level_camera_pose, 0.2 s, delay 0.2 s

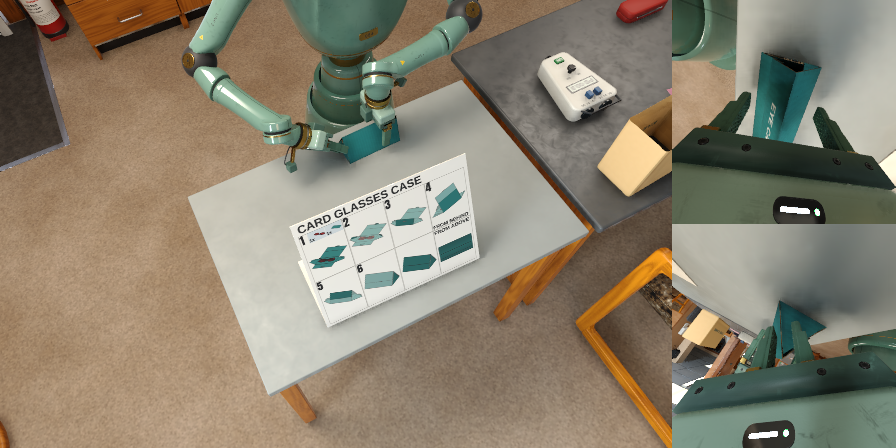R -54 1154 858, 74 66 16, -63 58 52, 22. L 50 1160 926, 0 100 0, 46 0 -89, 88. Base. Camera 1201, -5 88 47, 100 6 0
R486789465574566516437558552022 L513790481500600500546500411088 B500500500

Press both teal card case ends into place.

L522789486498600500546500411088
